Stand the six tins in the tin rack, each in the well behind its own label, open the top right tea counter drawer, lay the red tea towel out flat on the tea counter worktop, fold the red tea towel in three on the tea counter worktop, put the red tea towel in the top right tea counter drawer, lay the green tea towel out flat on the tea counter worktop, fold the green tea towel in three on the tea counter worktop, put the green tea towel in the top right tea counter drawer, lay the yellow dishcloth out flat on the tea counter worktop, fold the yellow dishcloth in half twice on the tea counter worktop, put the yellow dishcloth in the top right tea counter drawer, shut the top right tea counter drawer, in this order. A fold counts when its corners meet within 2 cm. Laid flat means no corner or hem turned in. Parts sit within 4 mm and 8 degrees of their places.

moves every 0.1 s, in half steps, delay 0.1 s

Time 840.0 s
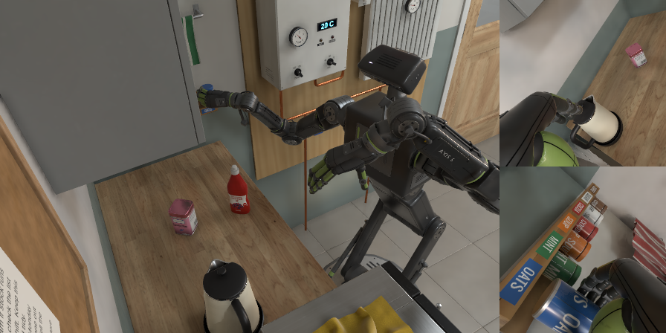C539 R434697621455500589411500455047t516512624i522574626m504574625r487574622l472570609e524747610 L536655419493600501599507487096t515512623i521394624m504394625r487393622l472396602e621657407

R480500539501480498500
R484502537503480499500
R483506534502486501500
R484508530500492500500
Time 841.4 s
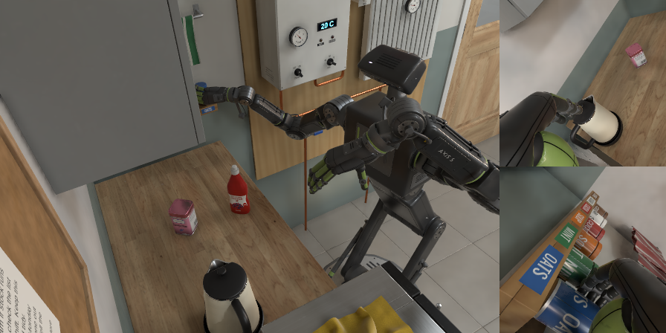C539 R426700632441500581420502441047t516512624i522574626m504574625r487574622l472570609e529745617 L536655420493600501599507487096t515512623i521394624m504394625r487393622l472396602e621657407

hold
R504498498
R506502499
R504506500
R504506500
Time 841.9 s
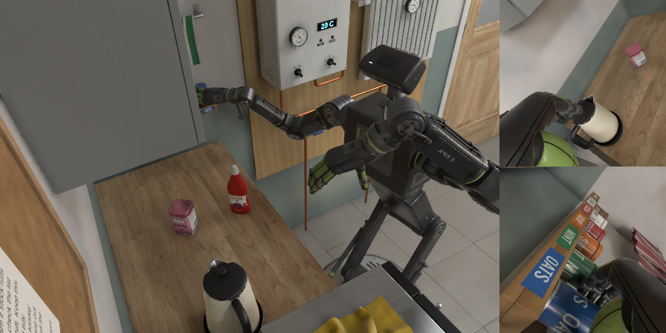C539 R426701631441500580420502441047t516512624i522574626m504574625r487574622l472570609e530746616 L536655420493600501599507487096t515512623i521394624m504394625r487393622l472396602e621657407

R503506499
R503508499
R503510499
R502498501500500500500
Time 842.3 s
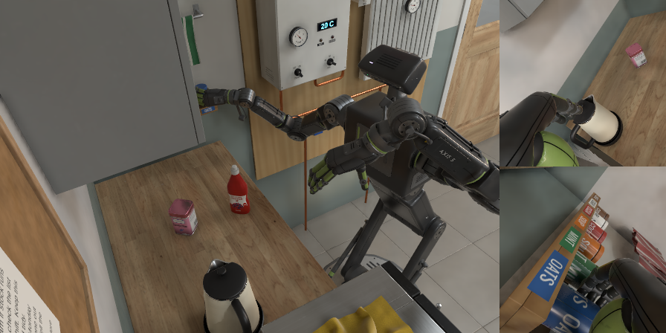C539 R426702631441499580420501441047t514512624i521574626m504574625r487574622l472570609e530747616 L537655419493600501599507487096t515512623i521394624m504394625r487393622l472396602e620657407

hold
hold
hold
Rt503534492i499481495m501490497
hold
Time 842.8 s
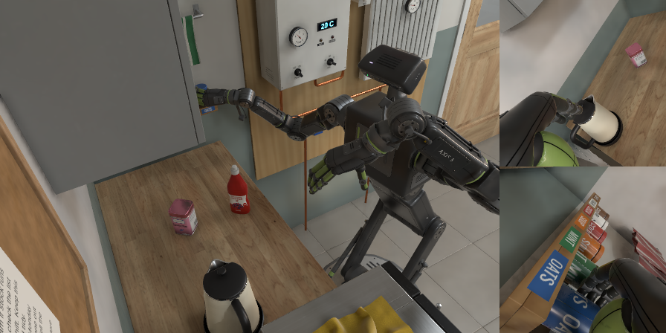C539 R426702631441499580420502441047t515512624i521574626m504574625r487574622l472570609e530747616 L537655419493600501599507487096t515512623i521394624m504394625r487393622l472396602e620657407

hold
R502494501498500499500
R502490501
R503488499
hold
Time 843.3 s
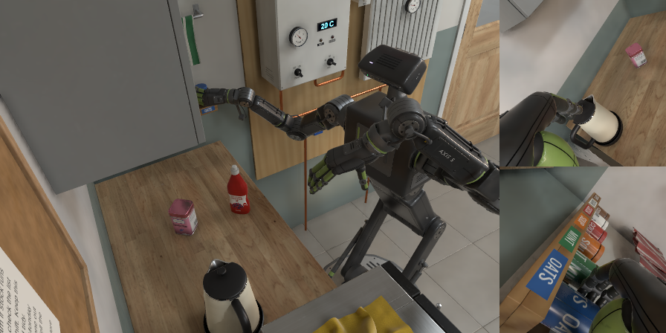C539 R426701632441500580420502441047t516512624i521574626m505574625r487574622l472570609e530746616 L536655420493600501599507487096t515512623i521394624m504394625r487393622l472396602e620657407

hold
hold
hold
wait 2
R507496497
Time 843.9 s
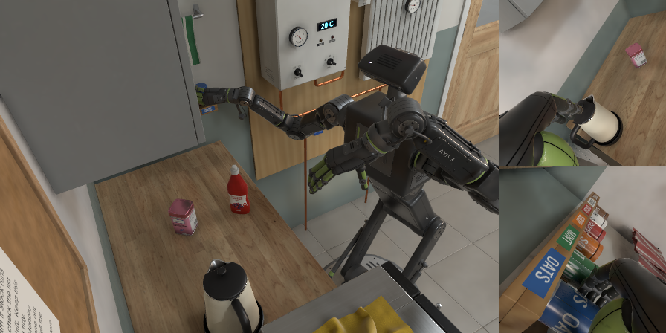C539 R426700631441500580420502441047t516512624i521574626m505574625r487574622l472570609e530746616 L536655420493600501599507487096t515512623i521394624m504394625r487393622l472396602e621657407

R509496496
hold
hold
R503500499
